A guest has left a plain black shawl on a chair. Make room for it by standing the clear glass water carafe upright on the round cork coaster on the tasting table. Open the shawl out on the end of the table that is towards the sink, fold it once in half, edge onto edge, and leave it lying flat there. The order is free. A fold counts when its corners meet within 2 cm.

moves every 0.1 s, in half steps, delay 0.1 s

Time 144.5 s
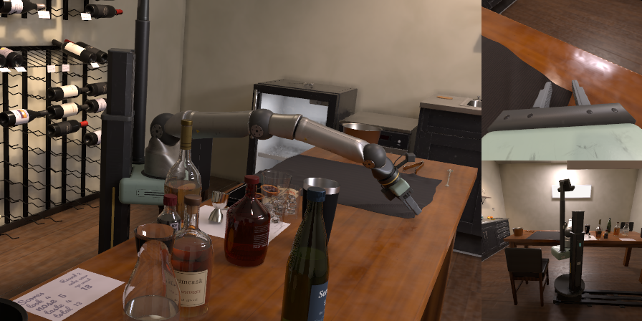C513 R651630693569571515521500402040e527577718

R497516493501488493500
R499522496501496497500
R500514500
hold
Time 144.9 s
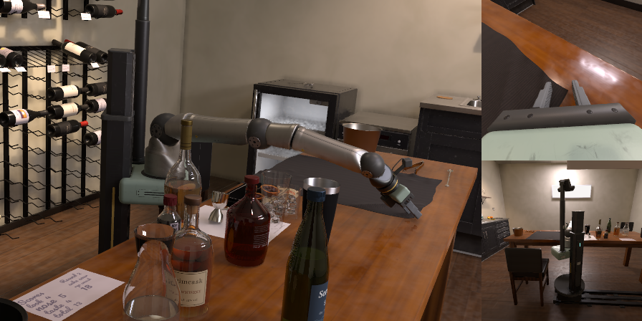C513 R651632691571567522531499405040e527584715

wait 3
R500502500
R500504500
hold
R500504500501500502490
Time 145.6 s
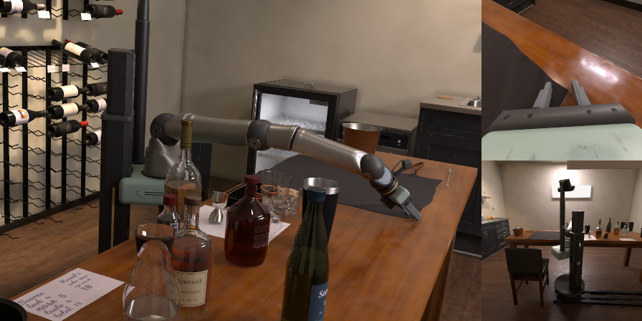C513 R651633691571566523531499405040e527584715

hold
R500504500500498500490
hold
R500504500500500500490
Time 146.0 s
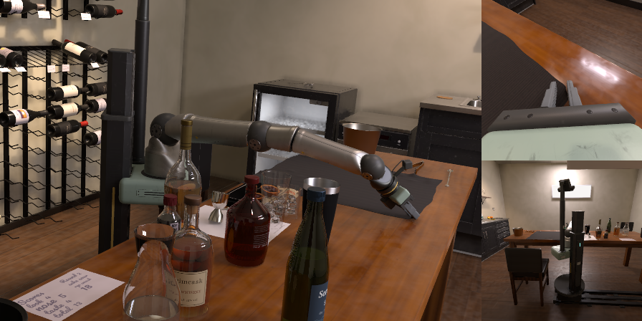C513 R651634691571566523531500405020e527586716

hold
R500504500498500501495
R500504500498500501495
hold
